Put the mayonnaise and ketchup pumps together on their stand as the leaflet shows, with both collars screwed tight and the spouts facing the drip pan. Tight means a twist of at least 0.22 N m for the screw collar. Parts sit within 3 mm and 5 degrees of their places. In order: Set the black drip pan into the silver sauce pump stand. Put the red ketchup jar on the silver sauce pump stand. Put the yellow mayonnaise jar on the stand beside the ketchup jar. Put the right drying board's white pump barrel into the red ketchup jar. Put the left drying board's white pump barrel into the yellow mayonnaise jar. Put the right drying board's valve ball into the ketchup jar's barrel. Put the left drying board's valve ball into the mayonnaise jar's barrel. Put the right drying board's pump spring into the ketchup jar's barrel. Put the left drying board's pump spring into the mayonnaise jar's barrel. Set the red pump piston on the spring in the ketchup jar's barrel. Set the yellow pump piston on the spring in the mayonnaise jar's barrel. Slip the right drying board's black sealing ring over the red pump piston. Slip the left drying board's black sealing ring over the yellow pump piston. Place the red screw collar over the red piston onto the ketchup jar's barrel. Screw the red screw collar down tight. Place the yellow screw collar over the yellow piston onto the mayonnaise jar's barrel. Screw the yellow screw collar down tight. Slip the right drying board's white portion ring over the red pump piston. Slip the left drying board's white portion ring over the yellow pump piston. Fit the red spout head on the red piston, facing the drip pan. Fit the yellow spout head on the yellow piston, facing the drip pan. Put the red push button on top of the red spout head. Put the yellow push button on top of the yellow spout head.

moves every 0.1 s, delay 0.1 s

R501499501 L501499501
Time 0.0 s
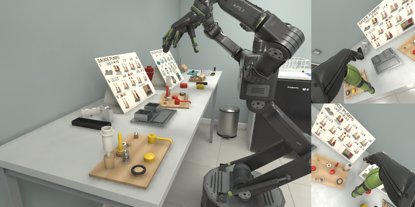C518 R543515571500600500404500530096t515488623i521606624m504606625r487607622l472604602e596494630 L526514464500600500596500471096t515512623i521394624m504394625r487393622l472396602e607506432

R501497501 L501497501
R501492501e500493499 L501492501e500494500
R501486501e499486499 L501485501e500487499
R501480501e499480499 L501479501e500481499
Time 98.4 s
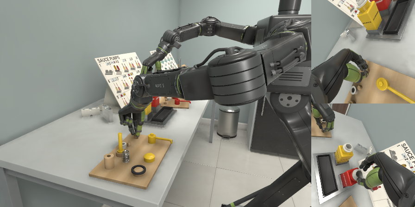C518 R496553502500600500408500461027t515525625i523568626m506568625r490540566l478539559e575489561 L483584426500600500554500416006t515465624i524444625m507445625r491460560l479460554e537518345

R504487502t500499500i500501500m501502500 L501487501r500499497l500500498
R512485509500501500500 L502481502
R522488517500502500500t500497500i500503500m500503500 L503477504
R533495525500503500500 L504472510r499499499l500499499
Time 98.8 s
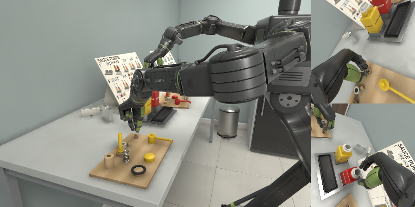C518 R500548505499600500407500462030t515524625i523569626m507570625r490540566l479539560e580487564 L483578427500600500554500416005t515465624i524444625m507445625r491459557l479460552e537516344

R540502530500503500500t500495500i500504500m500504500 L504468516e492488506
R541506533500503500500i500503500e542505524 L505462523
R540508533500504499500t500496500i500504500m500504500 L505459527r500499499l500499500
R537511531500504499500 L505459530
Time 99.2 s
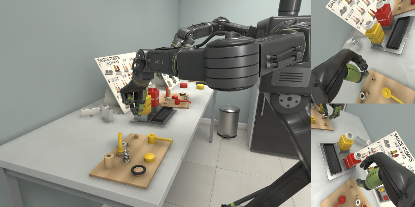C518 R517550519499600500405499467039t515520625i523574626m506574625r490540566l479539560e599490575 L485562436499600500554500416005t515465624i524444625m507445625r490459557l479459551e533511348

R536516529500503499500 L504463532
R534522529500503499500 L503469539
R532525529500504500500 L503478544
R531528529500504500500 L504488548
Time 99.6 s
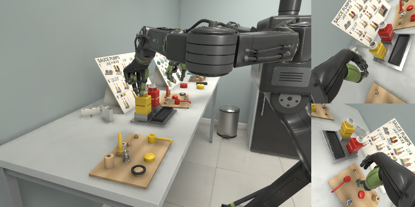C518 R532559531499600500404499473042t515519625i523575626m506575625r490540566l479539560e617497581 L486550452500600500554500416005t515465624i524444625m507445625r490458556l478458551e525507360

R530529528500503500500 L504496548e482495539
R526527525500502500500 L504500543
R523524521500502500500 L503501536
R516517514500502500500 L501501525
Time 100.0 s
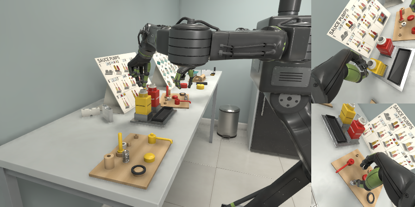C518 R543571542499600500403499476042t515519625i523575626m506575625r490540566l479539560e633504582 L487549471500600500554500416005t515465624i524444625m507445625r490458556l478458551e519506376

R510511508 L501501516
R504504504501501500500 L500500507
hold
hold
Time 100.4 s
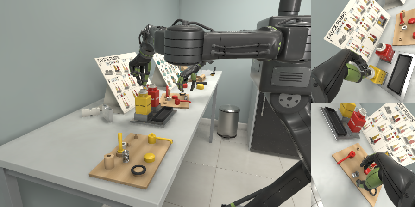C518 R545574545499600500402499478042t515518625i523575626m506575625r490540566l479539560e636505581 L487550476500600500554500416005t515465624i524444625m507445625r490458556l478458551e518506381

hold
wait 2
R500498497 L501499497
hold
R500499497
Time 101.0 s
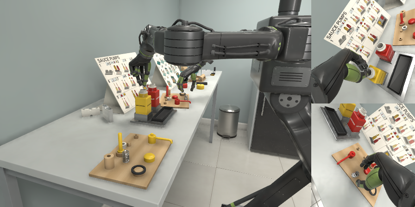C518 R545574545499600500402499478042t515518625i523575626m506575625r490540566l479539560e636505581 L487550475500600500554500416005t515465624i524444625m507445625r490458556l478458551e518506380

hold
hold
R500505499 L500502498t501491497i499505499r500499499
R499511499t500501500i500499500m500499500 L500505497
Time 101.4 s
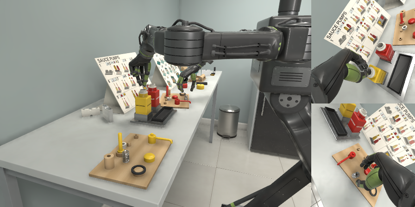C518 R545574545499600500402499478042t515518625i523575626m506575625r490540566l479539560e635505581 L487550475500600500554500416005t515465624i524444625m507445625r490458556l478458551e518506380

R499514499 L500506496
R499514499t500502500 L501504497
R500512499t501506499i500497499m500498499r500500499l500500499 L501503498
R502509499t500501500i500499500m500499500r500500501 L501503499
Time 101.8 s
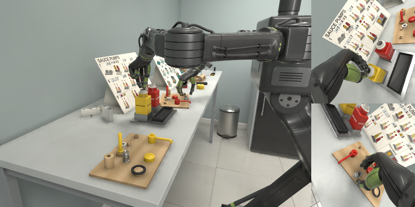C518 R544581545500600500403500478039t515520625i523574626m506574625r490540566l479539560e632506582 L487552474500600500554500416005t515464624i524444626m507445625r490457556l478458551e518508379

R502504499500500500500t500504499i500497499m500498499r500500499
Rt500507499i500496500m500496500r500500497l500500498
R500499499t500499500i500499500m500499500r500500501l500500501
Rr500500501l500500501
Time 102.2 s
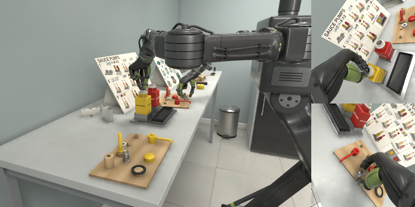C518 R545583545500600500403500478030t515526624i523570625m506571625r490540564l479539558e632506582 L487553475500600500554500416005t515464624i524444626m507445625r490457556l478458551e518508379

Rt500500501i500498500m500497500 L500499498
Rt500504500i500498500m500498500l500501500
R502498500t500503500i500497500m500497500
Rt500503499 Lt501494498i499504498m499503499
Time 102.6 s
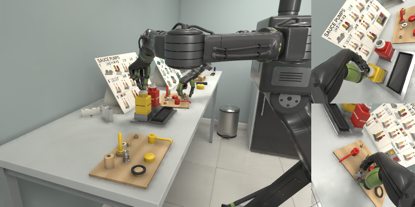C518 R545583545500600500403500478028t515526624i523569625m506569625r490540566l478539560e632506582 L487553474500600500554500416005t515464624i524444626m507445625r490457556l478458551e518508379

R501499499t500504500i500496500m500496500 Lt500498500i500501500m500501500
Ri500496500m500496500 Lt500501500i500499500m500499500
Ri500495500m500496500 Lt500503500i500497500m501496500
Rt500503500i500495500m500496500 Lt500505500i500495500m500495500
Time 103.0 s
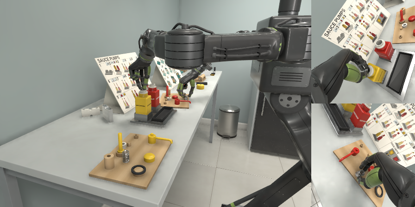C518 R545583545500600500403500478022t515529624i523566625m506566625r490540566l478540559e632506582 L487553474500600500554500416007t515466625i524443626m506444625r490457556l478458551e518508379

Rt500503500i500495500m500496500 Lt500509500i500488500m500488500r500502504l500501501
Rt500503500i500495500m500496500 Lt500507500i500491500m500491500r500501504l500502505
Rt500499500i500499500m500496500 Lr500502507l500501504
Rm500496500 Lm500498500l500501503
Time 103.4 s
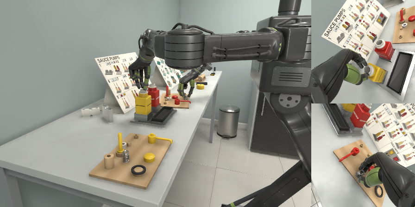C518 R545583545500600500403500478015t515531624i524561626m506561625r490540566l478540559e632506582 L487553474500600500554500416026t515474624i524433626m507433625r490459559l478460554e518508379

Rt500502500i500498500m501500500 Lr500500504l500500502
Rt500508498i500496499m500500499r500500499l500500499 Lr500500502
Rt500509498m500500499r500500497l501500497 Lr500500502l500500502
Rt501508498i499496499m500498499 Lr500500502
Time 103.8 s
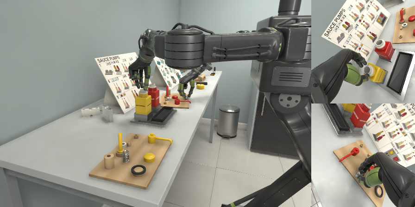C518 R545583545500600500403500478014t515532624i524560626m506561625r490540565l478540559e632506582 L487553474500600500554500416027t515474624i524432626m507432625r490459564l478460557e518508379

Rm500497499r500500497 Lr500500502l500500502
Rt502506499i499495499r500500497l500500498 Ll501501502
Rl500500498
hold
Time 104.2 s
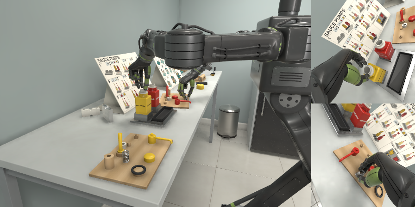C518 R545583545500600500403500478013t515532624i524560626m506560625r490540562l479540556e632506582 L487553474500600500554500416027t515474624i524432626m507432625r490459566l478461559e518508379

R501498499r500501498l500501498 L500497498
R501493499 L500493498
R500488499 L500488496
R500482498 L501485487500497500500
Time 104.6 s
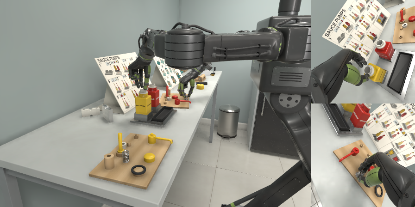C518 R545582545500600500403500478013t515532625i524560626m506560625r490541560l479540554e633506582 L487552474500600500554500416027t515475624i524432626m507432625r490459566l479461559e518508379

R500477498 L500486476500493500500t500501500i500499500m500499500
R498474495r500501499e502497500 L499493463500489500500e509494471
R496474492 L498499453500487500500t500502500i500498500m500498500e513496464
R490473487500499500500 L497502448500486500500t500501500e516500460
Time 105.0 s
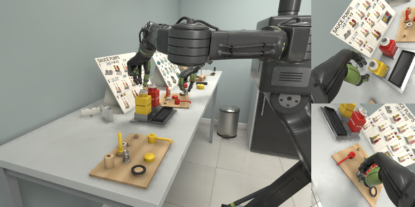C518 R544572544499600500402499478013t515532625i524560626m506560625r490541559l479541553e634504582 L486548463499600500564500423029t515475624i524431626m507431625r490459566l479461559e522505367

R485472483500498500500e479487500 L497503449500486500500t500501500e518502462
R481471478500497499500e471484500 L497503450500486499500t500501500e520501465
R479469476500497500500e468482498 L497500450500486500500t500502500i500499500m500499500e522500467
R479469476500497500500 L497500450500486500500e523500469
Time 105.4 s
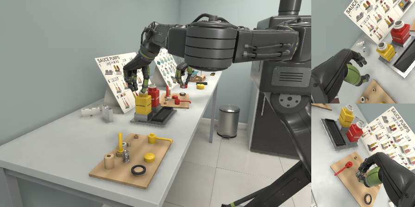C518 R537560536500600500403500475013t515532625i524560626m506560625r490542559l479541553e623498581 L484549441500600500579500438031t515476624i524430626m507430625r490459566l479461559e531505351

R478469477500497500500 L497502450500486500500i500498500m500498500e523501471
R475471475500497500500 L496504450500485500500t500501500e524501474
R473476473500497500500 L497507451499485499500
R470481472500497501500 L496509451499486500500
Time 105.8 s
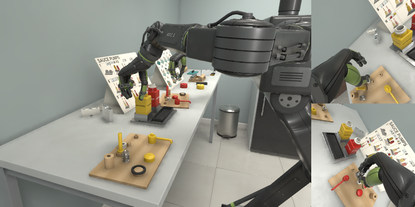C518 R527548526500600500404500470013t515532625i524560626m506560625r490542559l479541553e608490578 L482550419500600500590501457035t515478624i524428626m507428625r490459566l479461559e542506339

R469488472500497501500 L495512453500487500500
R467493472500497500500 L494515453500486500500
R467497472500497500500 L494518454500486500500
R468500473500497501500 L496522461500489500500
